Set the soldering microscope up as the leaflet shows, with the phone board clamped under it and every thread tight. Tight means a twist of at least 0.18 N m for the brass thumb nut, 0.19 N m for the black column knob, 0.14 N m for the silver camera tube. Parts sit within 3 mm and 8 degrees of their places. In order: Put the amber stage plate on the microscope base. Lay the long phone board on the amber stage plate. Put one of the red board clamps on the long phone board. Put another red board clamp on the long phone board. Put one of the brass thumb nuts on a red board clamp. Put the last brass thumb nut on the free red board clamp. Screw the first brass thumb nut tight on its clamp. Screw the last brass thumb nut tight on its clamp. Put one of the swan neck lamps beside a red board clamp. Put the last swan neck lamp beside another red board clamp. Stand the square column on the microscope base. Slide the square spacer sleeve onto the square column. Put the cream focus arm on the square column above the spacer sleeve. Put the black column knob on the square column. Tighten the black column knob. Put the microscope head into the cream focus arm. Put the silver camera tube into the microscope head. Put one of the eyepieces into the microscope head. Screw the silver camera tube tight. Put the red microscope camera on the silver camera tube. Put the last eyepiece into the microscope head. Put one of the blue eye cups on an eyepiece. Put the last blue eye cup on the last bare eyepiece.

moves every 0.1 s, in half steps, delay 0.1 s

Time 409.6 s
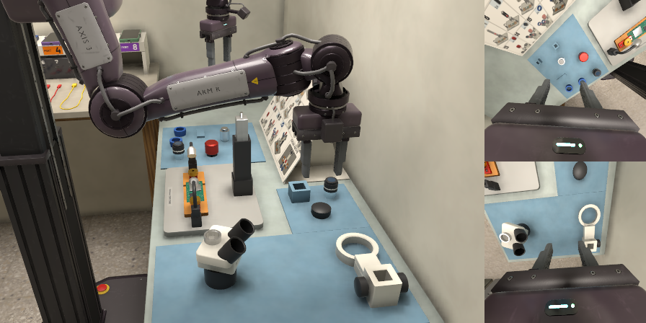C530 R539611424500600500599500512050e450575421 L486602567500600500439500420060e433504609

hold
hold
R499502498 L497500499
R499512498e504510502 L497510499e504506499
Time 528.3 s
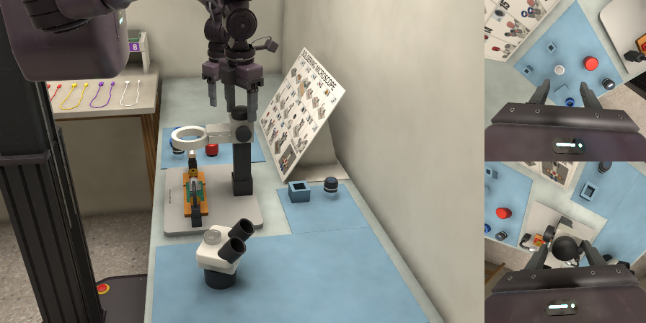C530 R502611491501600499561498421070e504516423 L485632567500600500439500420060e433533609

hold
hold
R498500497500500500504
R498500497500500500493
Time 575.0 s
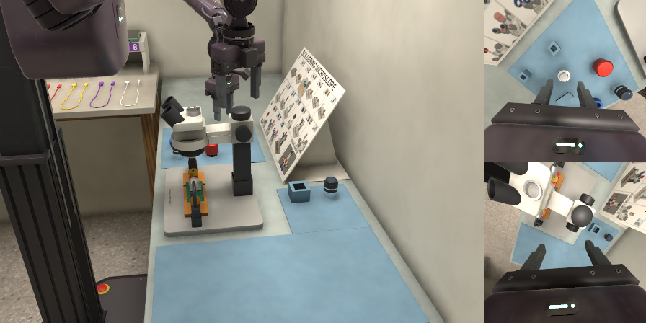C530 R502595475500600500582500557080e497501405 L487647571500600500439500420048e437537608

R533500485500534500500 L500508500
R533502488502536499500 L499508498
R532506490502536499470 L499508498500500500497
R532510493502534499500 L499508498
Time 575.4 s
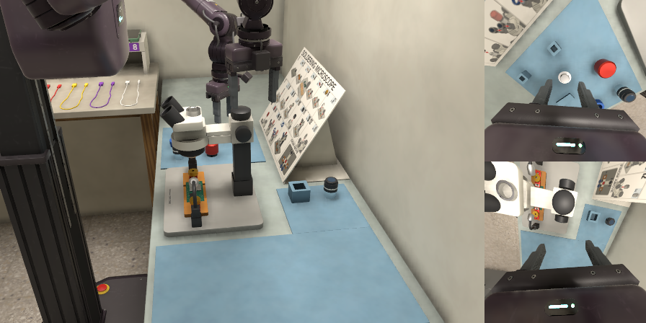C530 R510596472500600500595500532080e498503403 L487649571500600500439499421051e438538607

R531514496502534496500 L497508499
R528520498504534495500 L497508499
R526524502505534497500 L499508498
R526526502505534497500 L499508498
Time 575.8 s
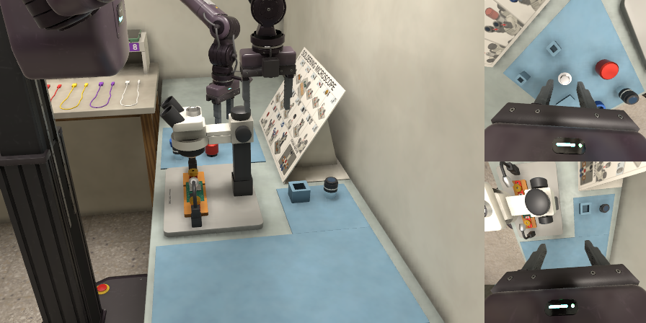C530 R518601472502600503600498503054e499507402 L487652571499600500439499420046e438539607

R527526504504534495500 L499508498
R523526506506532494500 L499506498
R522528507506532494500 L499506498
R523528506506534494500 L496506498
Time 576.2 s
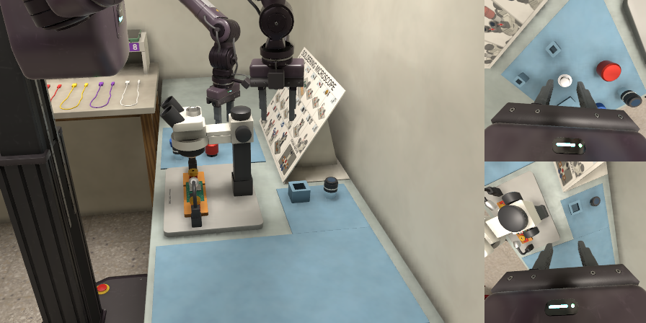C530 R523606473506600505598495480050e501512403 L488653571499600500439499420046e439540607

R524528508506534494500 L496506498
R527526508504534495500e507518517 L499508498
R527526508505534497500 L500508500e509504496
R527526508507534496500 L500506500
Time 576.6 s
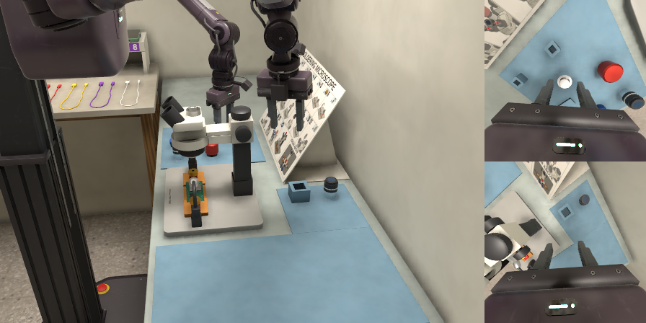C530 R529613475511599506589493455050e502517406 L487656571499600500439499421046e440541606

R526528507506534494500 L499506498
R525530505506534494500 L498508497
R526528507506534494500 L498506497
R526528507504534495500 L496506498
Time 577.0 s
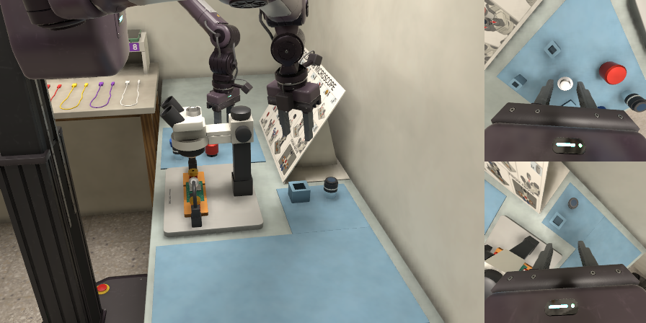C530 R537620478517598506571492430050e504522409 L487658571500600500439499420046e440541606

R526526507505534497500 L497506499
R524526508506534494500 L497506499
R524528508506534494503 L499506498
R526532509506534494500 L499506498
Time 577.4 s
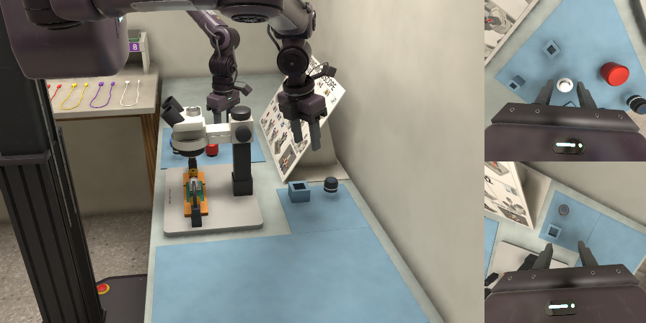C530 R542626479521598505552493415050e505528413 L487659571499600500439499420046e441542606

R529536512506532494500 L499508498
R532546519509532492500 L499508498
R532556527512530489495 L499506498
R528554527509526489500 L498504497
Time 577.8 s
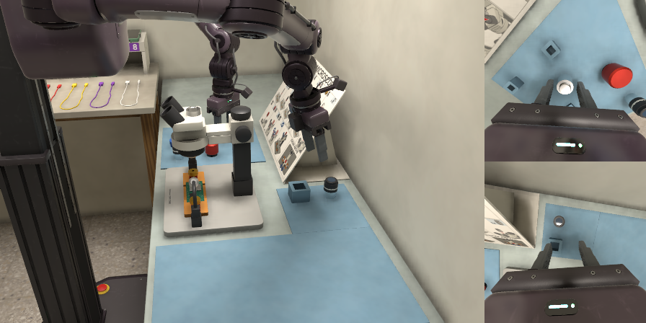C530 R549636484527596504529496404053e505537420 L487661571500600500439499420046e442543605

R523542523508522490500 L498504497
R516530516506514494505
R510520508504508495500 L497500499
R504510502 L499500498
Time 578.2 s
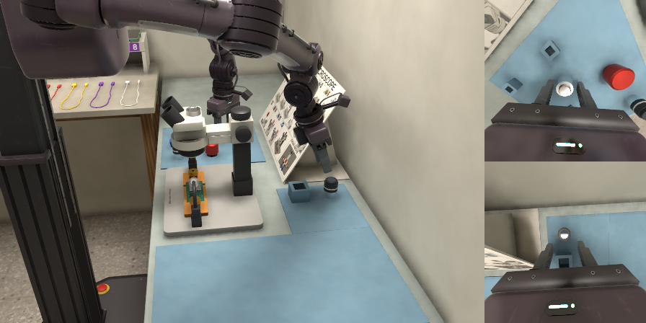C530 R554645489533594504515500401048e504544425 L487662571499600500439499420046e442543605

hold
R498498497500500500500
hold
hold
R502504499 L499498498502500499468
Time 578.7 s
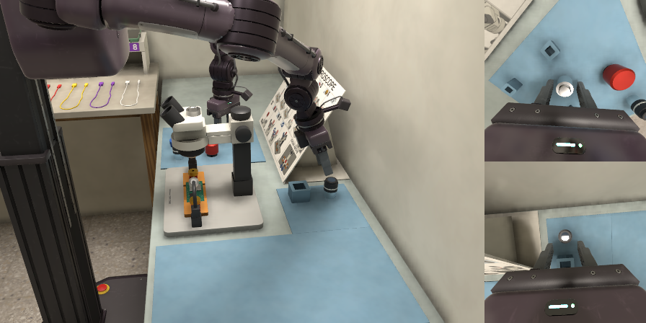C530 R555646489534594505514500401048e504544425 L487663571499600500439499420046e442543605

R504514499
R507524500
R510530501
R510532501
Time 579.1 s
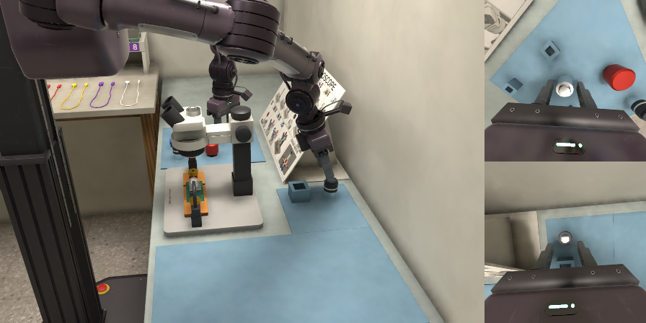C530 R557651489534594504514500401048e503547428 L487663571500600500439500420036e442543605

R509532499 L500498500
R512530499
R510530501
R507524500502502499500
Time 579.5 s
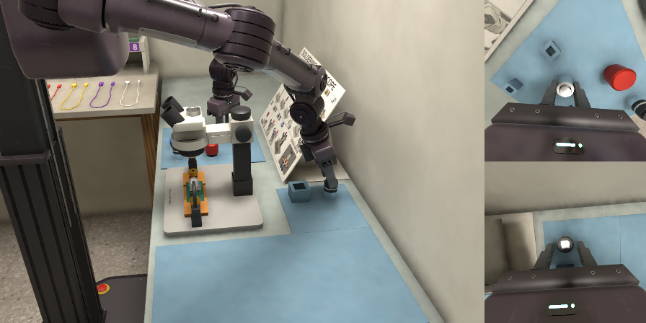C530 R559658490534594505514500401048e501552433 L487663571500600500439500420031e442543605

R502516499
hold
hold
R498498497
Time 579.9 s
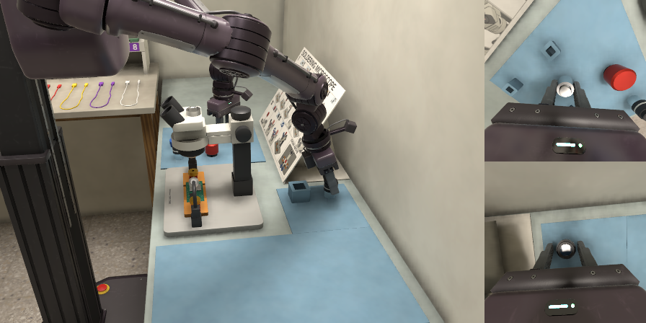C530 R560661490534594505513500401048e501554434 L488663571500600500439500420031e442543605

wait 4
R498498497500500500503
R498498494500500500470
hold
hold
hold
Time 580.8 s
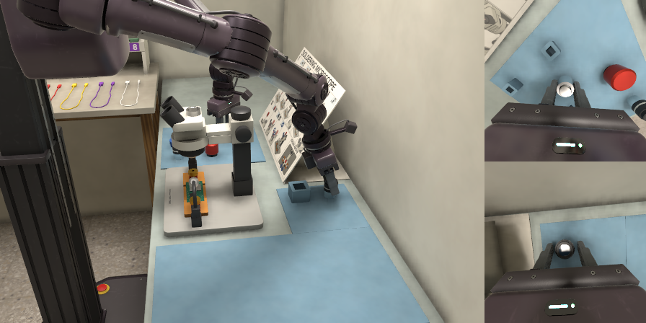C530 R560661489534594505513500401049e501554434 L488663571500600500439500420031e442543605

hold
hold
hold
hold
R497494499 L499494498
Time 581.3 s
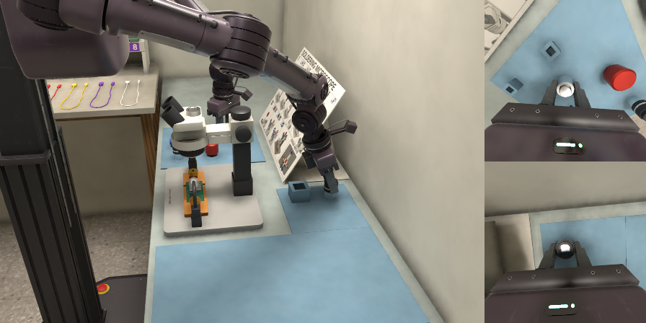C530 R560661489534594505513500401034e501554434 L487663571500600500439500420031e442543605

R497482499e499484510 L499482498e506486498
R498466497e499468510 L499468498e506468498
R498454497e498458508 L498456497e506458498
R496446498e501454504 L498446497e503454501
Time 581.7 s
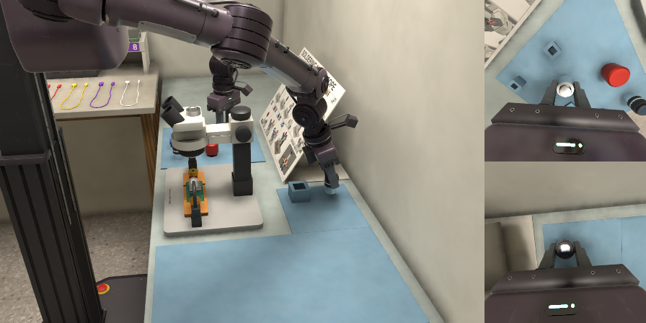C530 R560653489534594505513500401034e501547434 L488655571500600500439500421031e442537605

R499444498e501456502 L499444498e501454502
R498454497e499462506 L499454498e502460499
R498458497e498462508 L499458498e505462497
R497456499e498462508 L499456498e506458498
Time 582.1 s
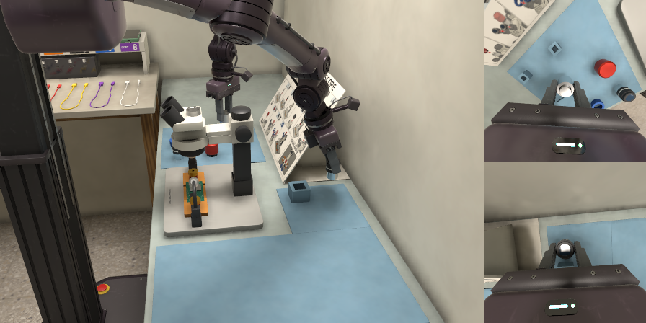C530 R560643489534594505513500401034e501537434 L488644572500600500439500420031e442527605

R497458499e498464508 L499458498e506460498
R498460497e497466507 L498460497e503464498
R498464497e495468511 L496466498e507464496
R498476497e494476513 L497476499e509470496
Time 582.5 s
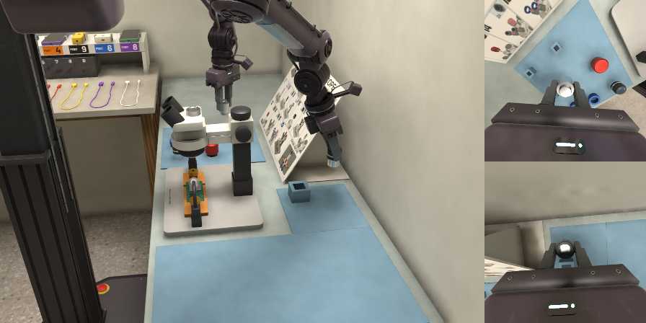C530 R560635489534594505513500401034e501528434 L487636571500600500439500420031e442518605

R496490498
hold
hold
hold
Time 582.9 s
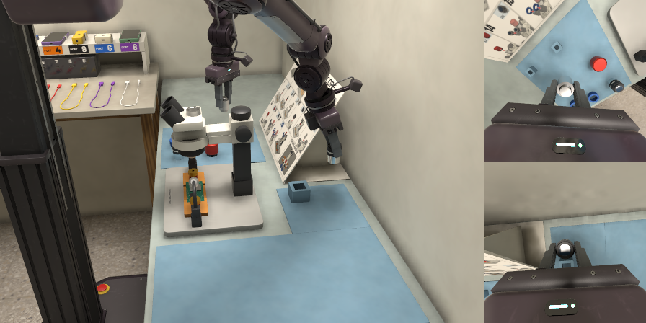C530 R560634489534594505513500401034e501527434 L488636572500600500439500421031e443517605

hold
R493490490499494498500 L496488491500498500500
R489482481499488496500 L493476483500496500500
R484474470501484494500 L494462473500494500500
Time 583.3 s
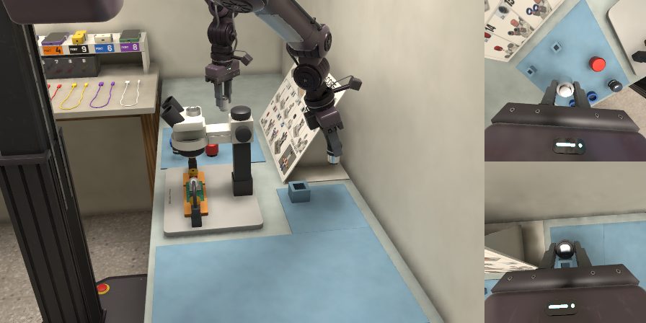C530 R559633488535593506517499402034e502525430 L487634570500600500441500420031e442516605

R480468463500478493500 L493452464500492500500
R477462455499474491500 L492442455500490500500
R475458449498470489500 L492436452500488500500
R473456448498468489500 L490434453500488500500
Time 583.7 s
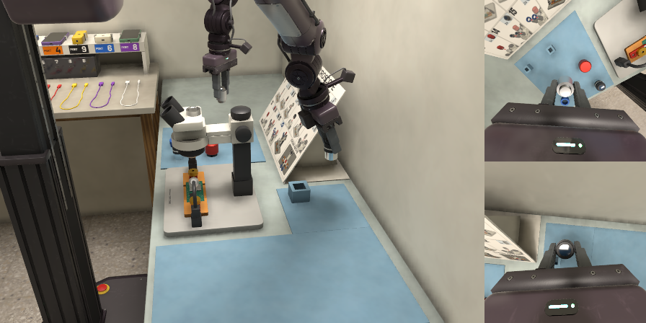C530 R555625478540591512536497407034e504515414 L486622561500600500447500415031e441513606

R470458448498468489500 L489434455500488500500
R469460451499468491500e480472420 L489436455501488502500
R470462452499470491500e473482417 L490436453498488501500
R470466452498470489500e467490419 L491436451500488500500
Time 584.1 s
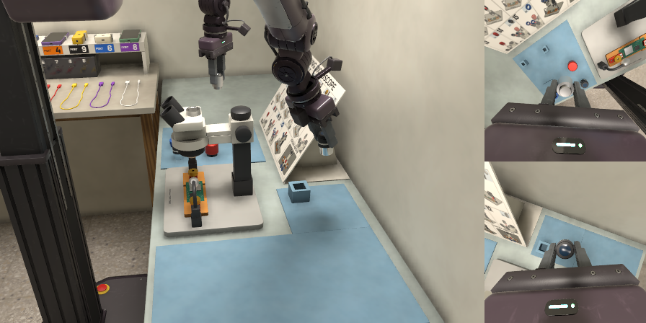C530 R549616468543588521557492418034e500508395 L484607551500600499455499411031e443509606

R470468455497468488500 L489440452501488502500
R474470457496470486500e464492435 L491446443500486500500e545478482
R473476460491472487500e460504440 L487458437500484500500e557466474
R473480463488472486500e459506446 L485470431500482500500e569464463
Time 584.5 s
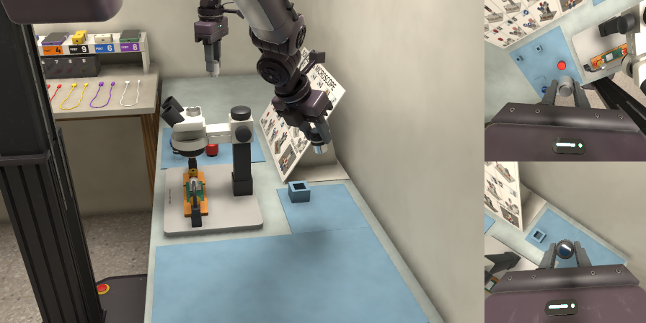C530 R542609457546584527575480436034e490507379 L482595537501600500467500406031e452505602

R472486461490472485500e459506450 L484482426498478501500e576462452
R472490461490472485500e455510451 L486488425498478501500e576462442
R473484463490472485500e451508451 L486482425500478500500
R470486462488472486500 L484482422500478500500e569478430
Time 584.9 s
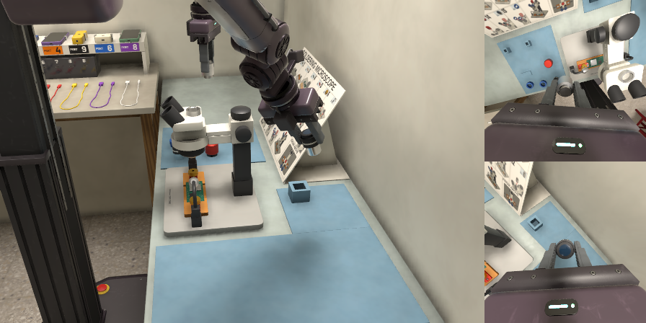C530 R536607449549581531583467456034e480508368 L479592520500600500483500401031e468497590

R468488463488472486500e449502460 L481486421500478500500e567470421
R471486467490472485500 L485486423500478500500
R469490465490472485500 L488488424498478501500e548492424
R471488464490472485500e442500467 L489490430498480501500e538480424
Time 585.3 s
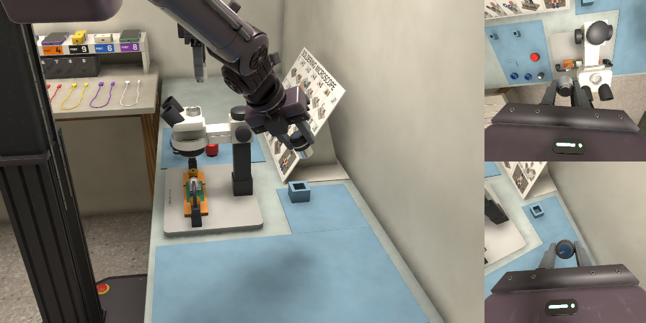C530 R530604441551579534586456475034e468507359 L476589505500600500498500400031e482493572

R471486467490472485500 L490494439499482498500e531480428
R468486466487470484500e435504471 L490502446499484498500
R469486468487472484500 L490506453498488501500e519508449
R472490473492476488500e446500483 L492510467500492500500
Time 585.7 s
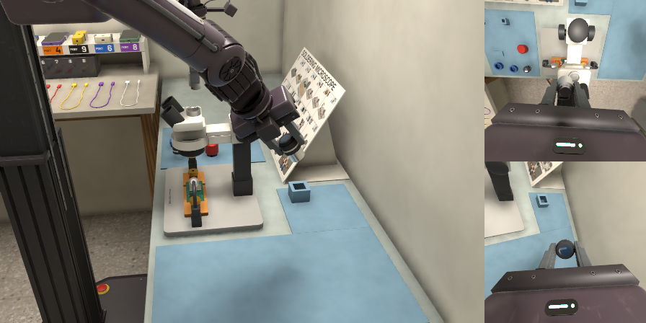C530 R523601433552576540583444500034e453507352 L474590491500600500511500401031e487492558

R478490478493480490500 L495510474499496498500
R484494484493486493500 L493510483500496500500
R492492491497492495500 L496502491
R493496497499496498500 L498500497
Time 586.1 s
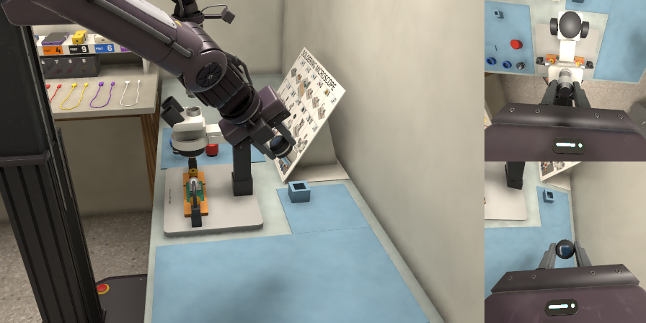C530 R521600429551575542579440510034e445507350 L474592487500600500513500401031e489494553

hold
hold
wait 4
R498498504 L496500505
R499498506 L497500507
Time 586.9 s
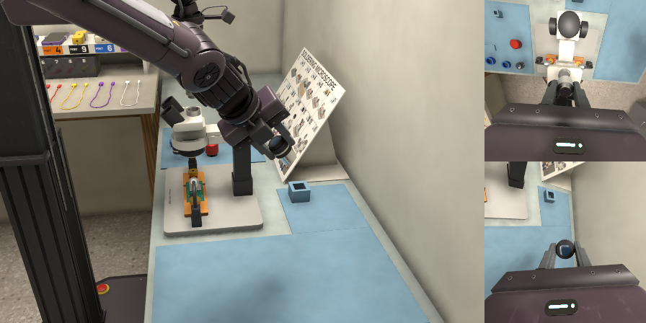C530 R520600429551575542579440510034e444507350 L474592487500600500513500401031e489494553

hold
R497498502
hold
hold
L497500502
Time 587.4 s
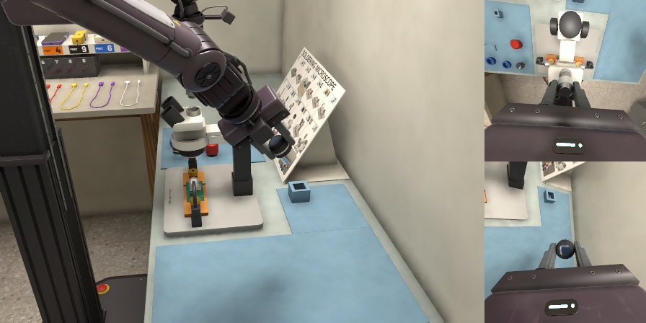C530 R520600430551575542579440510034e445507350 L474592487500600500513500401031e489494553

L495504503
L494506502498498501500
L496508501
L498510501
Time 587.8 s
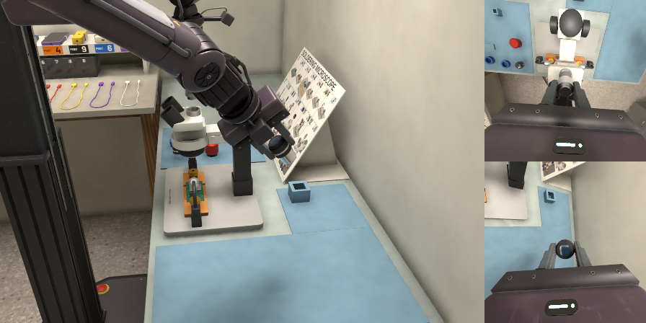C530 R520600430551575542579440510034e445507350 L473593488500600499514499401031e489495553

L498510501
L498510501
L498510501
L497510502
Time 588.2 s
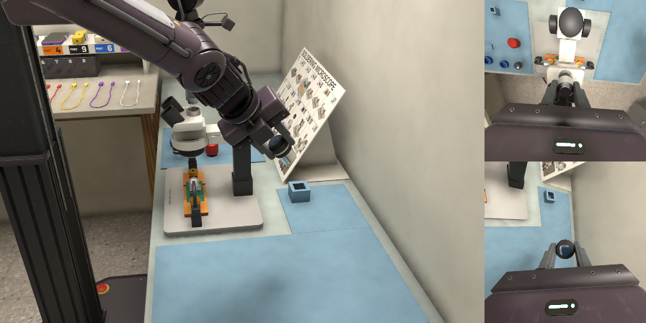C530 R521600430551575542579440510034e445507350 L473596487500600499514499401031e489497553

L497508502
L498506501
L498506501
L498506501
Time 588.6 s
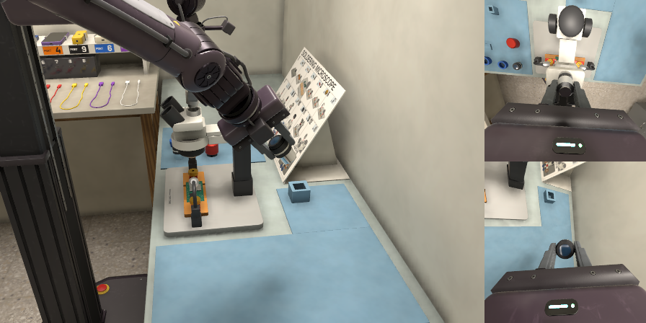C530 R520600430551575542579440510034e445507350 L474598487500600499514499401031e490498552

L497504502
L497502502
hold
L498502501
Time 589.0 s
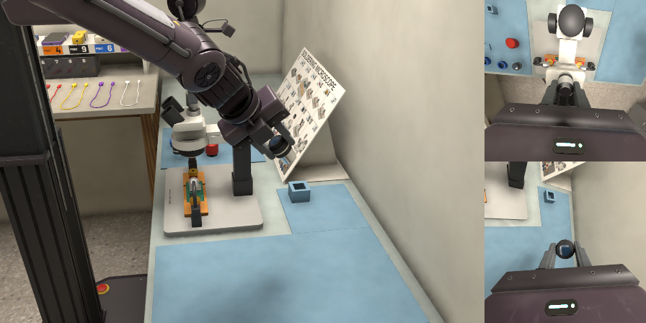C530 R520600430551575542579440510034e445507350 L474599487500600499514499401031e490498552

hold
L497502502
L497502502
L498502501
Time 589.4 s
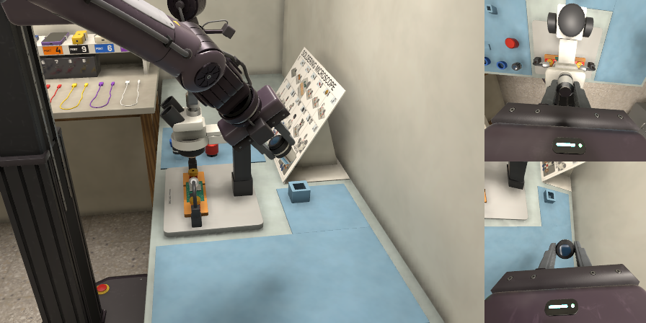C530 R521600430551575542579440510034e445507350 L473600487500600499514499401031e490499552

L498502501
L498502501
L498502501
L498502501
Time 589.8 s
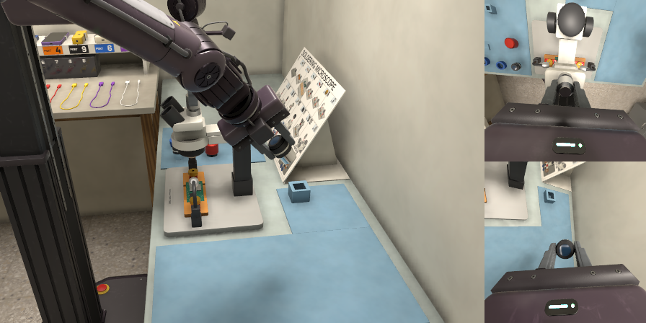C530 R520600430551575542579440510034e445507350 L474600487499600499514499401031e490499552

L497502502
L497502502
L497502502
L497502502
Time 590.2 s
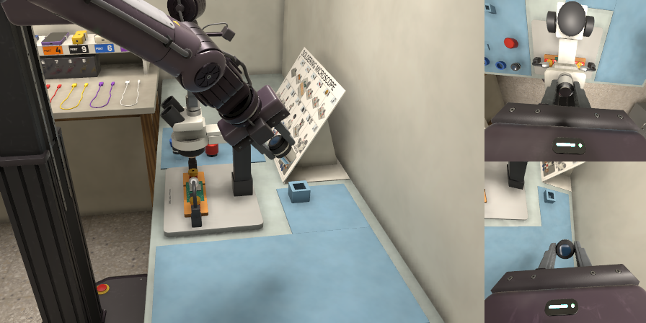C530 R520600430551575542579440510034e445507350 L473601487500600499514499401031e490500552

L498504504
L499504503500500500500
L498498501
hold
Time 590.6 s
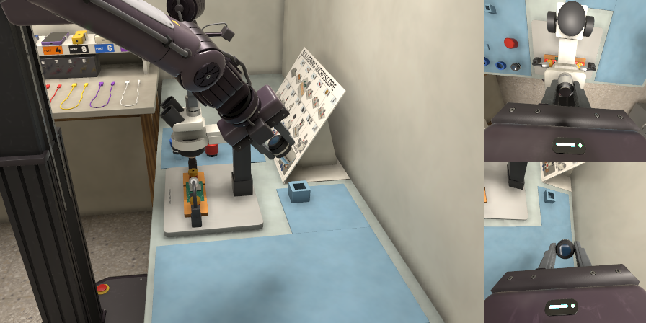C530 R520600430551575542579440510034e445507350 L473601487500600499514499401031e490500552

hold
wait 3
L498500504500500500504
hold
hold
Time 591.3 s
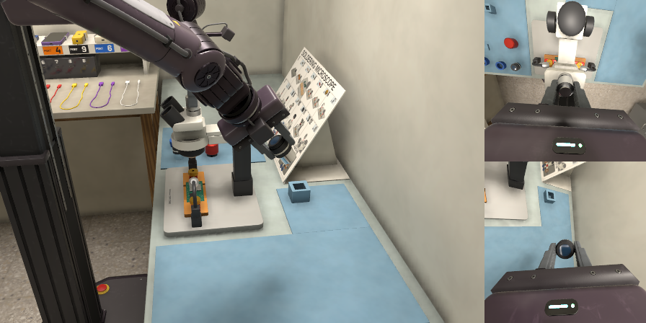C530 R520600429551575542579440510034e445507350 L473601487500600499514499401031e490500552

hold
L498498501
hold
hold
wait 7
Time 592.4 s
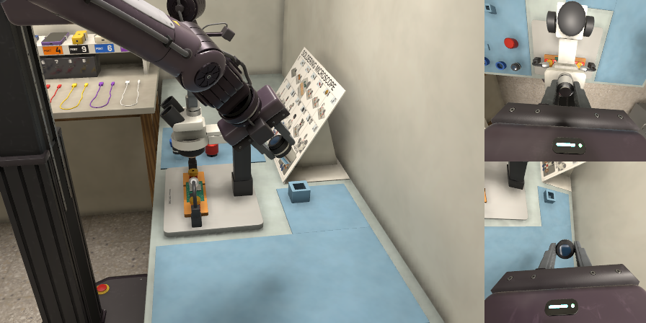C530 R520600430551575542579440510034e445507350 L473601487500600499514500401031e490500552

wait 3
L497498502500506500500
L497498502500518500500
L498498501500528500500
L498498501500530500500
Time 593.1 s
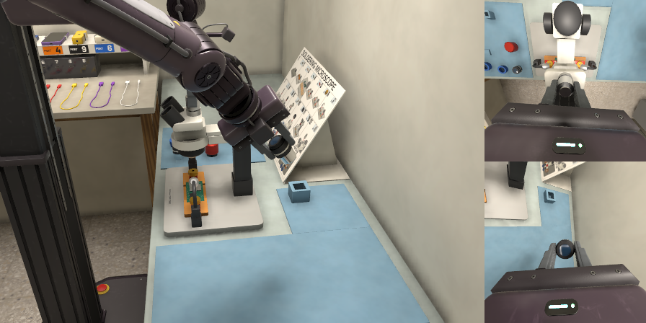C530 R521600430551575542579440510034e445507350 L473601487500600500499500400031e490499551

L498498501499530498500
L498498501499530498500
L498498501500530500500
L498498501500530500500
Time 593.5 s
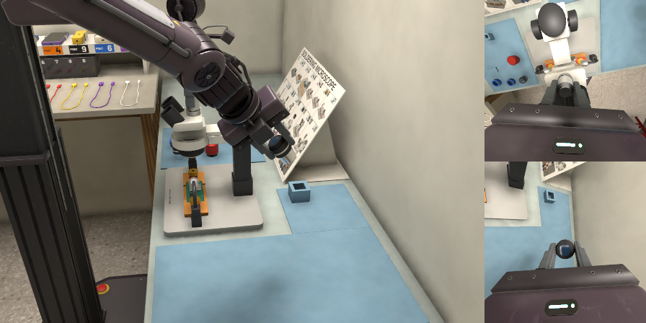C530 R520600430551575542579440510034e445507350 L473601487500600500476500403031e490498550

L498498501499530498500
L497498502497530499500
L498498501498530501500
L498498501500530500500
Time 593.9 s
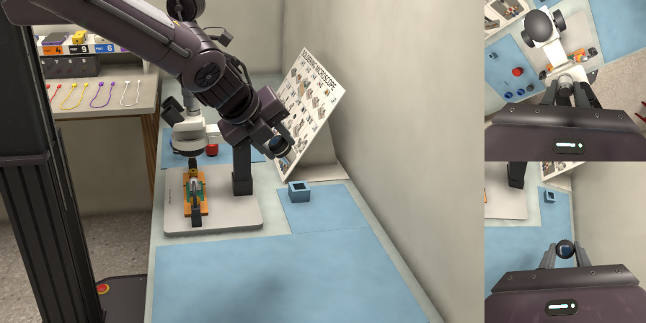C530 R520600430551575542579440510034e445507350 L473601487500600500454500411031e490496550

L498498501499530498500
L498498501497528499500
L498498501498528501500
L498498501500530500500
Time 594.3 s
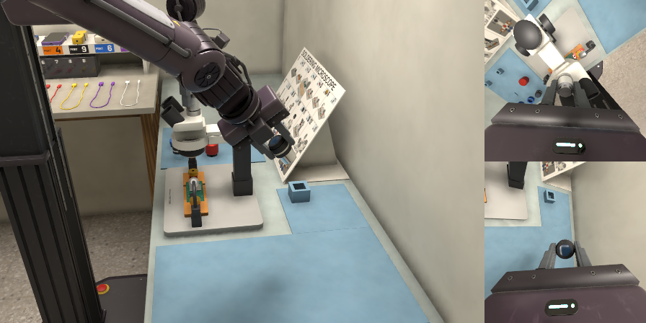C530 R520600430551575542579440510034e445507350 L473601487500600500435500424031e490495549

L497498502497530499500
L497498502497530499500
L498498501500524500500
L498498501500512500500
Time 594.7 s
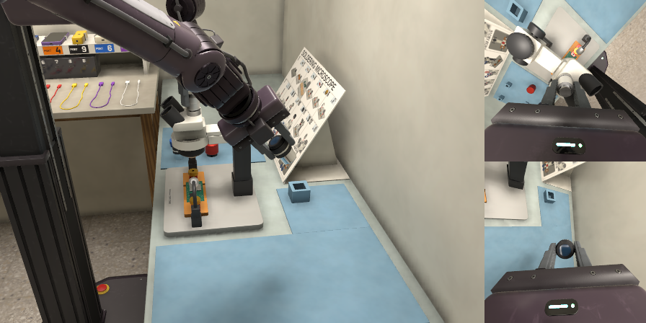C530 R521600430551575542579440510034e445507350 L473601487500600500422500438031e490493548

hold
hold
L498498501498514501500
L497498502500546500500
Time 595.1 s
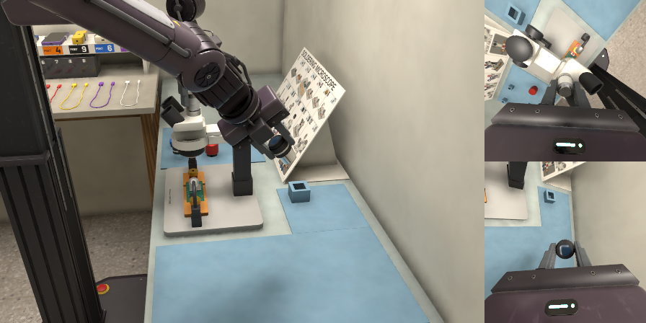C530 R520600430551575542579440510034e445507350 L473601487500600500415500447031e490493548

L497500502500570500500
L498498501498578501500
L498498501498578501500
L498498501498578501500
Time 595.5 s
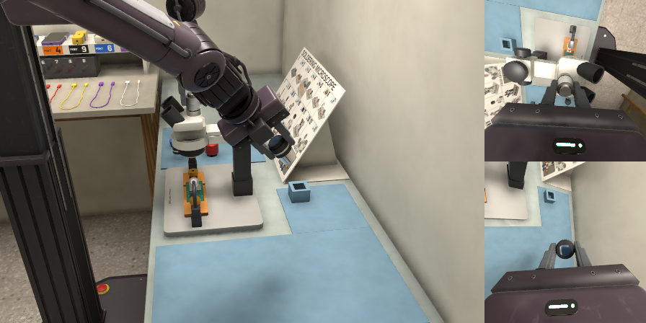C530 R520600430551575542579440510034e445507350 L473601487500600500400500496031e490489545

L497498502500578500500
L497498502500578500500
L498498501498578501500
L498498501500578500500
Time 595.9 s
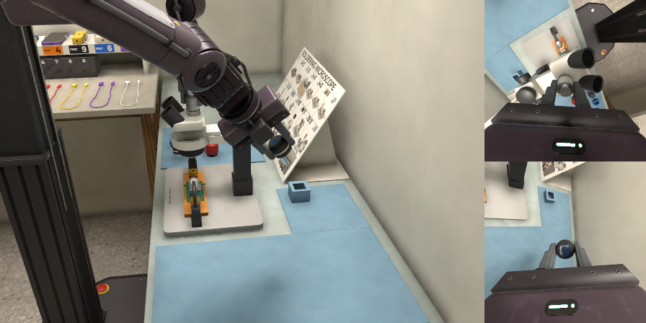C530 R521600429551575542579440510034e445507350 L473601487500600500415500553031e489484543

L498498501499578498500
L499498503499578498500
L499498503500578500500
L498498501500578500500
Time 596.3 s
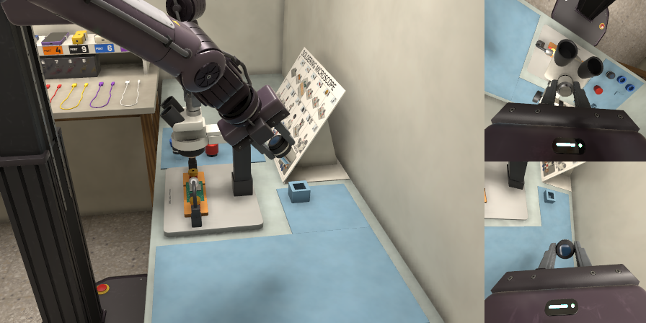C530 R520600430551575542579440510034e445507350 L473601487500600500461500592031e488480539

L498498501499578498500
L498498501499562498500
L498498501500530500500
hold
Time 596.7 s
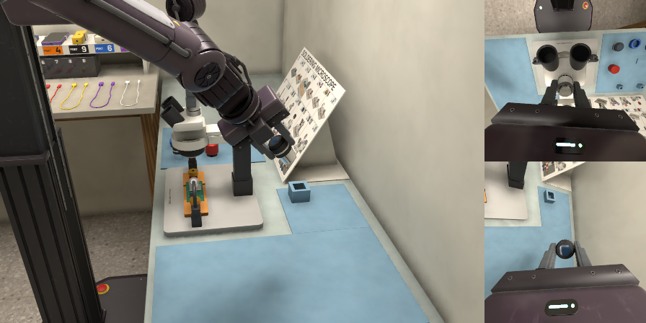C530 R520600430551575542579440510034e445507350 L473601487500600500503500600031e487477536

L498498501497502499500
hold
hold
L498500501500500500517
